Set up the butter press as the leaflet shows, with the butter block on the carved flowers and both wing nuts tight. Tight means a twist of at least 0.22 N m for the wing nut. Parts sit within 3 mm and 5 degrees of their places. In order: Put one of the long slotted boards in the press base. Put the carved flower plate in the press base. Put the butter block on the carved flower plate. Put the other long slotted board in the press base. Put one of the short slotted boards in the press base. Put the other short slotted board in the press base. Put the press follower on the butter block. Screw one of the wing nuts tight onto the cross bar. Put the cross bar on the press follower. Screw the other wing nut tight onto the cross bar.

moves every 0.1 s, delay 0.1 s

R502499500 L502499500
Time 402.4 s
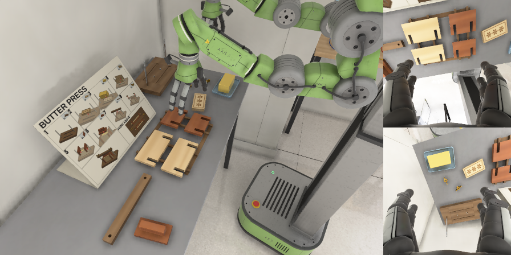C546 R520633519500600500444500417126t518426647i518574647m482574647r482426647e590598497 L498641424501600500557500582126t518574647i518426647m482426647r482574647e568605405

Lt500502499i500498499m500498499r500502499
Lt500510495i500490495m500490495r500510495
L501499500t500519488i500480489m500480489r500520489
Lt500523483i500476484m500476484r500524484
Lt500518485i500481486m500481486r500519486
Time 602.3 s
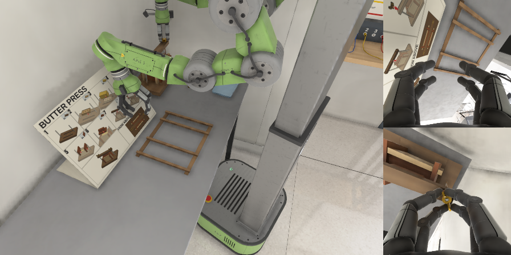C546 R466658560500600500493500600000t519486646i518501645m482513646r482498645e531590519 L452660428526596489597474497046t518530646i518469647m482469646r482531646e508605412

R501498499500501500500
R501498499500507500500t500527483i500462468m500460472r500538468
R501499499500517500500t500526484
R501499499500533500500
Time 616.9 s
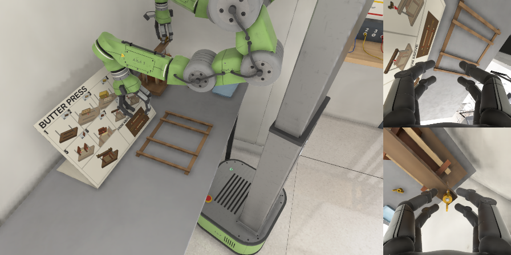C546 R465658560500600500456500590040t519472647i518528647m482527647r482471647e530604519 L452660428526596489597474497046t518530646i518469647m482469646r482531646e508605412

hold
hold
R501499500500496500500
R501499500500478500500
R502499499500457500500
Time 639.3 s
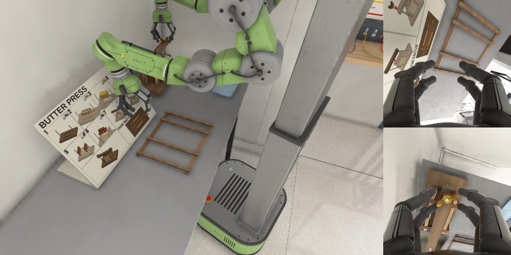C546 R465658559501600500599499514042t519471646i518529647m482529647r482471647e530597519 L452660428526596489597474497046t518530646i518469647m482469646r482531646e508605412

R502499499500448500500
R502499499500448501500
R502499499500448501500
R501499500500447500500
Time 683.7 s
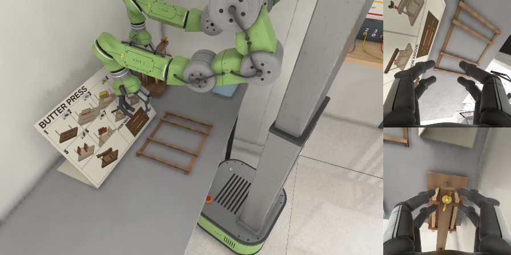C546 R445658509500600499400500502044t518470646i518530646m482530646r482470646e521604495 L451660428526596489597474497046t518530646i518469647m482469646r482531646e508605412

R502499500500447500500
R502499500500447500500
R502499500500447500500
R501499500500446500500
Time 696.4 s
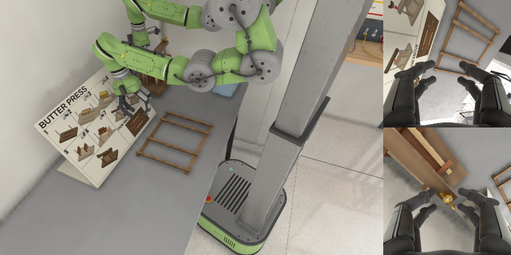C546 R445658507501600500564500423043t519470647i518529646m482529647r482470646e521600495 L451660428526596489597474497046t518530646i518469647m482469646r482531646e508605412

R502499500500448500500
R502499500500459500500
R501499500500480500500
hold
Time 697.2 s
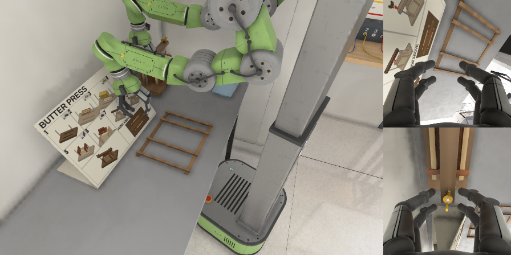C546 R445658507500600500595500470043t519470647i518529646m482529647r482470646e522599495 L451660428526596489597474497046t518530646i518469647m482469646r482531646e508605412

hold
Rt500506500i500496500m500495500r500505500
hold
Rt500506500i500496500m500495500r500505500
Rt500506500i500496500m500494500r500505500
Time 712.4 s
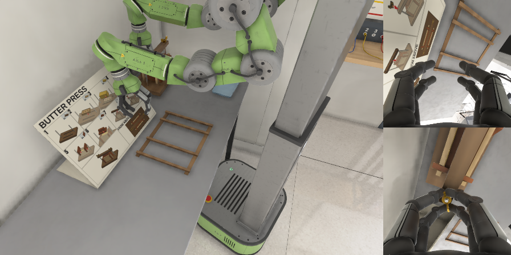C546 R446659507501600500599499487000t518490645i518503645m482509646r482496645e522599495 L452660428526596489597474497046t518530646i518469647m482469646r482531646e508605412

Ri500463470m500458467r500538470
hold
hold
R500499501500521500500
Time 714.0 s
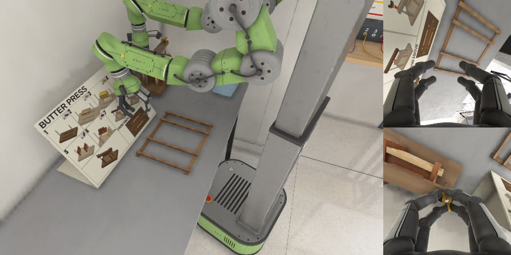C546 R445659508501600500493500400000t517485646i518499643m482515647r482501643e521602495 L451660428526596489597474497046t518530646i518469647m482469646r482531646e508605412

R501499501500514500500t502533481i500471477m500451464r500528478
Rm500450462r500522483
Rr500520485
hold
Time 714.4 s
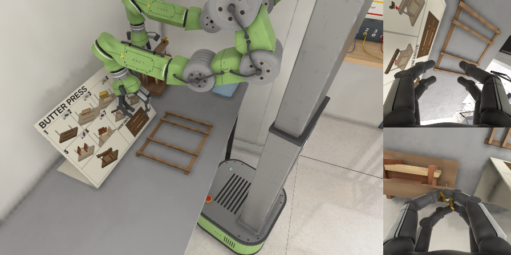C546 R444659508501600500481500402000t517485646i518499643m482515647r482505641e521601495 L451660428526596489596474497046t518530646i518469647m482469646r482531646e508605412

Rt502534480r499519486
hold
Ri499471477m499450461r499518487
hold
Ri499471477m499450461r499518488
Ri499471478m499450461r499517489
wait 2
Rt502534479i499471477m499449460r499516489
Rt502530483i499475482m499454468r499514491
Rt501513494i500489493m499478490r500506496
Rt500499500i500501500m500500501r500499500
Rm500501500
Rt500499500i500502500m500501499r500499500
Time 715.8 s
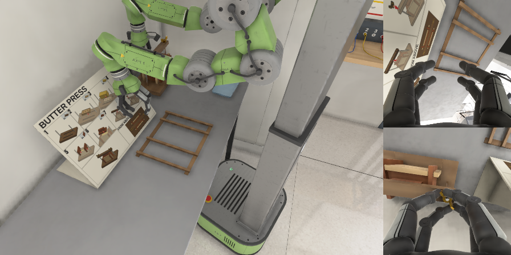C546 R444658508501600500481500402003t517482647i518500644m482518649r482503642e521602495 L451660428526596489597474497046t518530646i518469647m482469646r482531646e508604411

Rt500499500i500502500m500500499r500498500
Rt500497500i500505500m500502499r500495500
Rt501490500i500521502m500506499r500478503
Rt502485499i500527502m500511498r500472504
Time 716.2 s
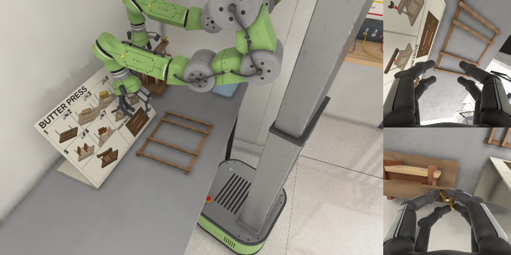C546 R445659508501600500480500402014t517477647i518507644m482522648r482497643e521602495 L451660428526596489597474497046t518530646i518469647m482469646r482531646e508605412

Rt501491500i500521502m500509499
Rt501498500m500504499r500487502
Rt500503500r500494501
Rt500504500m500499500
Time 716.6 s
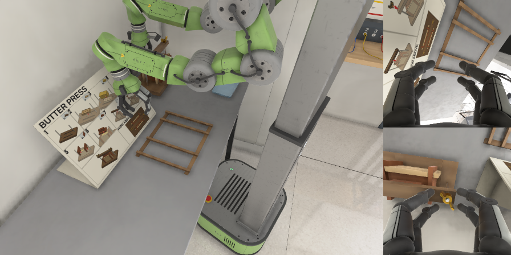C546 R445659508501600500480500402042t518469647i518527646m482529646r482474646e521602495 L451660428526596489597474497046t518530646i518469647m482469646r482531646e508605412

Rm500499500
hold
hold
R502498500
R502496500
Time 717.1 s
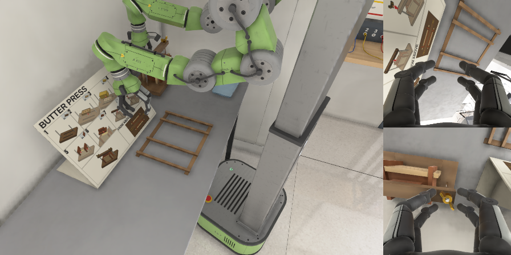C546 R445658508501600500480500402040t518472647i518527646m482528646r482473647e521602495 L451660428526596489597474497046t518530646i518469647m482469646r482531646e508605412

R502492500
R501489500
R501486500
R502485500
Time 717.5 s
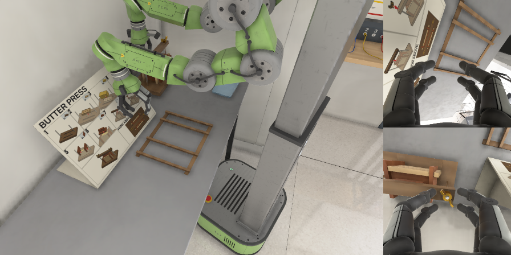C546 R445654508501600500480500402040t518472647i518527646m482528646r482473647e521601495 L451660428526596489597474497046t518530646i518469647m482469646r482531646e508605412

R503486503500498500500
R504487507500496500500
R507490514500492500500
R509494520500488500500
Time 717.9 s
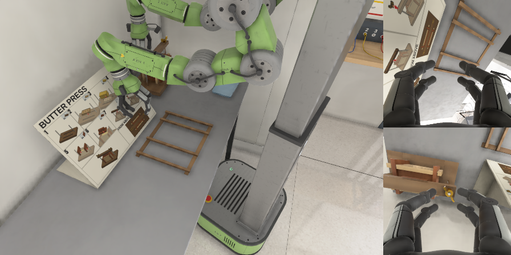C546 R446649511500600500487500401040t518472647i518527646m482528646r482473647e522600497 L451660428526596489597474497046t518530646i518469647m482469646r482531646e508605412

R511496525500484500500
R512497528500482500500t500503500i500498500m500498500r500503500
R512498529500481500500t500505500i500496500m500495500r500504500
R512497529500481500500i500496500r500504500
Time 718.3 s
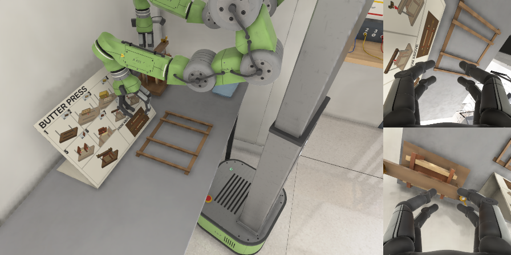C546 R450648522500600500512500401035t518475647i518526646m482527646r482475647e524600502 L451660428526596489597474497046t518530646i518469647m482469646r482531646e508605412

R512498530500481500500t500503499i500495499m500495499r500505499
R511499530500482500500t500509497i500486496m500487496r500514496
R512499531501482500500t500500501i500500501m500499500r500500501
R513499531501481500500t500498501r500497501
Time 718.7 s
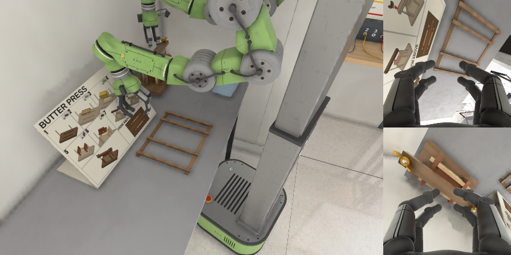C546 R455648534500600500538500408019t518482645i518517644m482517644r482484645e527599507 L451660428526596489597474497046t518530646i518469647m482469646r482531646e508605412

R514499531500481500500i500506502
R514499530500481500500m500503501r500497500
R514500530500482500500
R513500530500482500500
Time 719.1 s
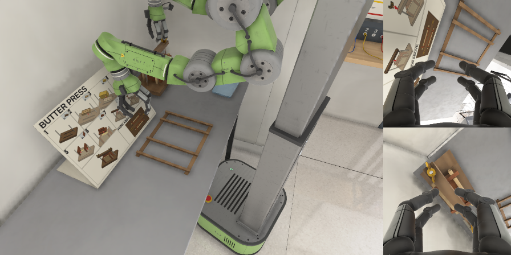C546 R461648547500600500562499422029t518477646i518523647m482523646r482477646e529597513 L452660428526596489597474497046t518530646i518469647m482469646r482531646e508605412

R511502527501483500500
R509503524501485500500
R507504517500490500500
R505504510500494500500
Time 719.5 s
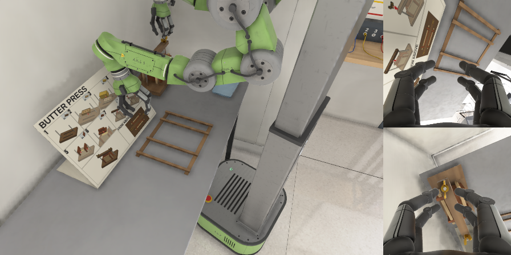C546 R464650558501600500578499437030t518477646i518523647m482523646r482477646e530596518 L452660428526596489597474497046t518530646i518469647m482469646r482531646e508605412

R503504504
R501502501
hold
hold
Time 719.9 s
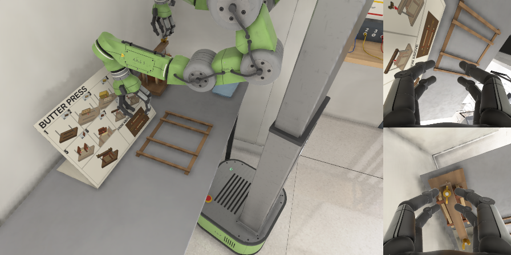C546 R465651559501600500579499439030t518477646i518523647m482523646r482477646e530596519 L452660428526596489597474497046t518530646i518469647m482469646r482531646e508605411

hold
R502502500t500505500i500495500m500495500r500505500
R502504500
R501507500t500503499i500496499m500496499r500504499
R501508500t500511496i500483494m500484494r500516494
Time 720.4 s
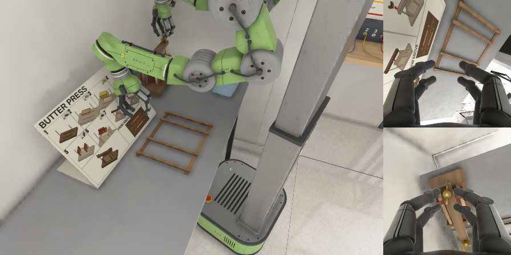C546 R465653559501600500579499439021t518482646i518519647m482519646r482481646e530597519 L452660428526596489597474497046t518530646i518469647m482469646r482531646e508605412

R501509500t500503499i500495499m500495499r500504499
R501509500t500507498i500490497m500490497r500510497
R502508499t500494502i500508503m500508503r500492503
R502506499t500495502i500509503r500493503
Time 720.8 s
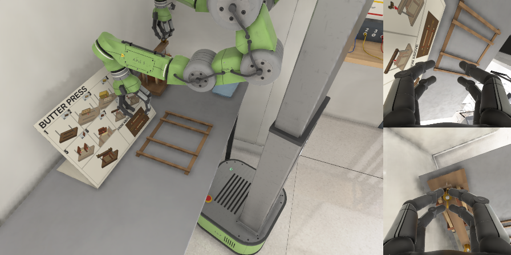C546 R465657559501600500579499438006t518488644i518510644m482509644r482490643e530598519 L452660428526596489597474497046t518530646i518469647m482469646r482531646e508605412

Ri500510503r500492503
Rt500498501i500504501
hold
Ri500499500
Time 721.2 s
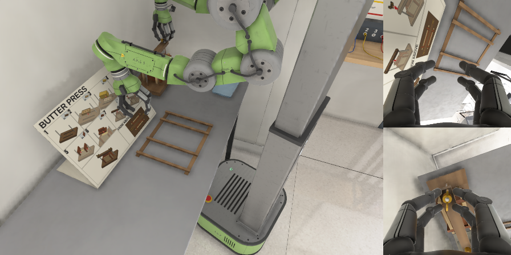C546 R465658559501600500579499439020t518482646i518519647m482518646r482482647e530598519 L451660428526596489597474497046t518530646i518469647m482469646r482531646e508605412

Rt500502500i500497500m500498500r500503500
Rt500505500i500495500m500496500r500505500
Ri500494500r500505500
Rt500505500i500494500m500496500r500505500
Rt500505500i500494500m500496500r500505500
Rt500505500i500494500m500496500r500505500
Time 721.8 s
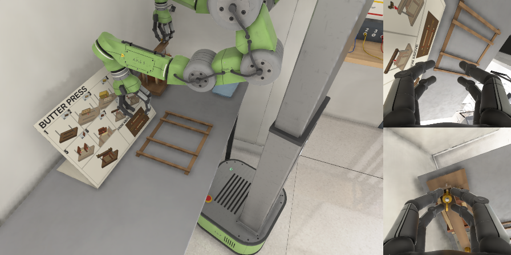C546 R465658559501600500579499439008t518488646i518512647m482514646r482488647e530598519 L452660428526596489597474497046t518530646i518469647m482469646r482531646e508605412

Rt500505500i500494500m500496500r500505500
Rt500505500i500499499m500496500r500506499
Rt500499500m500496500r500500499
Rt500499500i500499499m500496500r500500499
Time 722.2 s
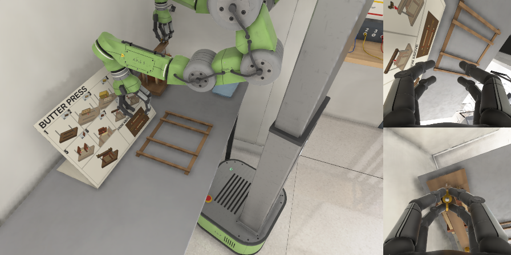C546 R465658559501600500579499439002t518493647i518510647m482509646r482491647e530598519 L452660428526596489597474497046t518530646i518469647m482469646r482531646e508605412

Rt500507497i500489496m500493497r500510496
Rt500520490i500473485m500476486r500528485
Rt500530481i500460471m500463472r500541471
Rt500532478i500457466m500460468r500544466
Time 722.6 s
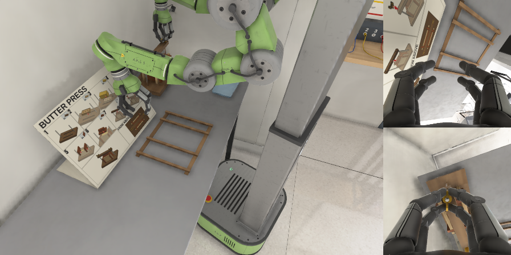C546 R465658559501600500579499439000t518494646i518508646m482507646r482493646e530598519 L451660428526596489597474497046t518530646i518469647m482469646r482531646e508605412

Rr500542467
R502499499500505501500t500530479i500457467
R502500499500511501500
R502500500500514500500r500541468
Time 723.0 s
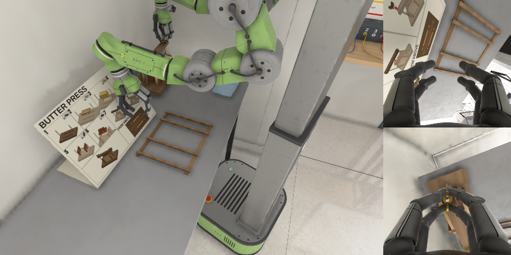C546 R465658559500600500574500433000t518494646i518507646m482507645r482494646e531599519 L452660428526596489597474497046t518530646i518469647m482469646r482531646e508605411

R502500500500514500500
R502500500500509500500i500459469m500459469r500540469
hold
hold
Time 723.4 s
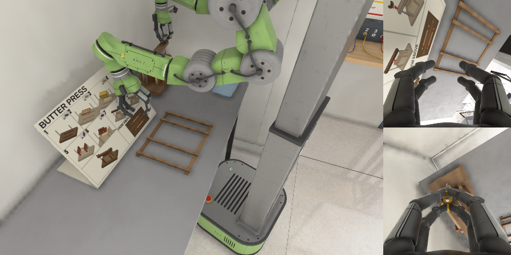C546 R464658559501600500566500425000t518493646i518506646m482508646r482495645e531599519 L451660428526596489597474497046t518530646i518469647m482469646r482531646e508605412

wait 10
R502499499
Rt501525485i500468479m500467479r500531479
Rt500509496i500488495m500487495r500512495
Rt500499500i500501500m500500501r500499500
Rt500499500i500501500m500501500
Rt500499499i500502499m500501499r500499499
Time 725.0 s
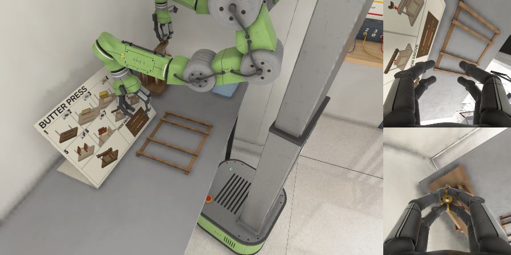C546 R465658559500600500565500424002t518490647i518508646m482510647r482493647e531599519 L452660428526596489597474497046t518530646i518469647m482469646r482531646e508605412

R501500500500501500500t500499499i500502499m500502499r500499499
Rt500496500i500506500m500505500r500494500
Rt500489500i500511501m500512500r500486500
Rt500487500i500514501m500514500r500485501
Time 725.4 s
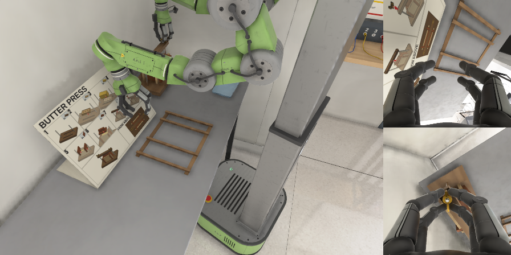C546 R465658559501600500565500424012t518485647i518513646m482515646r482487646e531599519 L451660428526596489597474497046t518530646i518469647m482469646r482531646e508605412

Rm500509501
Rm500504500
hold
hold
hold
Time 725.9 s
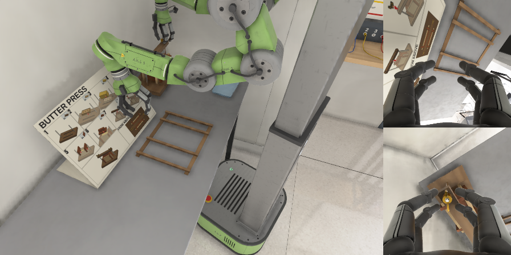C546 R465658559501600500565500424032t518476646i518524647m482524646r482477647e531599519 L452660428526596489597474497046t518530646i518469647m482469646r482531646e508605412

R501497499
R501495499
R501492499
R502490499
R502487499
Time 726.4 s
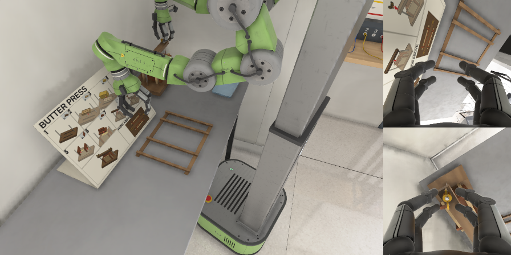C546 R464656559500600500565500424032t518476646i518524647m482524646r482477647e531598519 L452660428526596489597474497046t518530646i518469647m482469646r482531646e508605412

R502485500t500497500i500504500m500503500r500496500
R502484501t500492500i500509500m500509500r500491500
R506486501t500487500i500514500m500513500r500486500
R513488501500501500500i500511500
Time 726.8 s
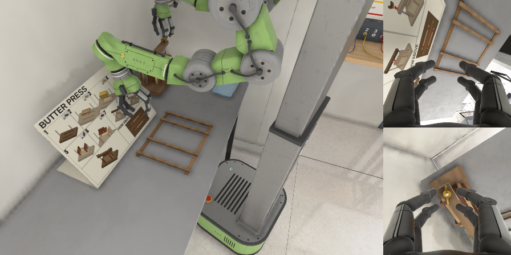C546 R465650559500600500565500424043t518470647i518529647m482529646r482471647e531597519 L452660428526596489597474497046t518530646i518469647m482469646r482531646e508605412

R521490501500503500500
R529493502500503500500
R535495504500503499500
R539497505499504499500
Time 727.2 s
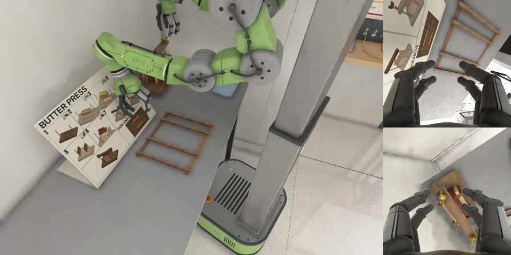C546 R474647560500600501562501421060t518462646i518538647m482537646r482462647e539601517 L451660428526596489597474497046t518530646i518469647m482469646r482531646e508605412

R539498504499505499500
R539498504500504499500
R538497504500504499500
R534498504499504499500
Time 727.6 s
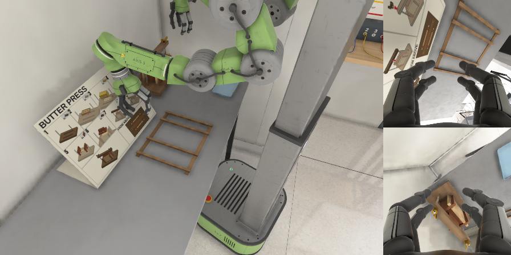C546 R490645561500600501557501418060t518462646i518538647m482537646r482462647e550605514 L452660428526596489597474497046t518530646i518469647m482469646r482531646e508605412

R528498503499503499500
R520499502500502499500
R513499501
R507499500
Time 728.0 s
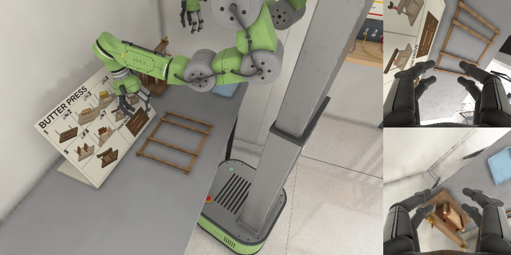C546 R501645562500600500553500415060t518462646i518538647m482537646r482462647e555606513 L452660428526596489597474497046t518530646i518469647m482469646r482531646e508605412

hold
hold
hold
hold
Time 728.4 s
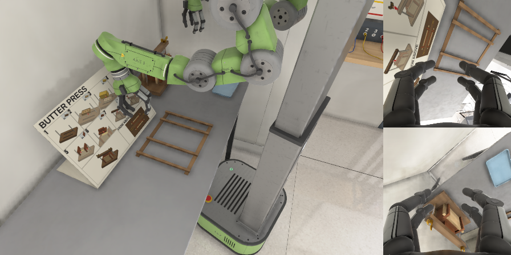C546 R502645562501600500554500416060t518462646i518538647m482537646r482462647e556605513 L452660428526596489597474497046t518530646i518469647m482469646r482531646e508605412

hold
hold
hold
hold
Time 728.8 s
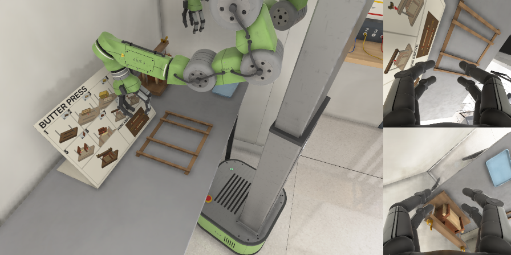C546 R502645562501600500554500416060t518462646i518538647m482537646r482462647e556605513 L452660428526596489597474497046t518530646i518469647m482469646r482531646e508605412

hold
hold
hold
hold
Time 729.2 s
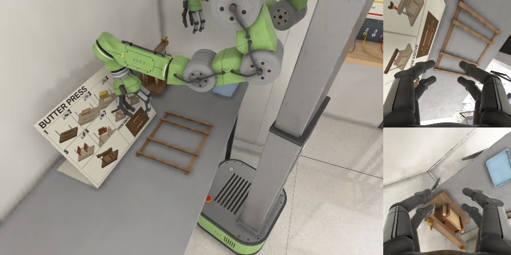C546 R501645562501600500554500416060t518462646i518538647m482537646r482462647e556605513 L452660428526596489597474497046t518530646i518469647m482469646r482531646e508605412

done
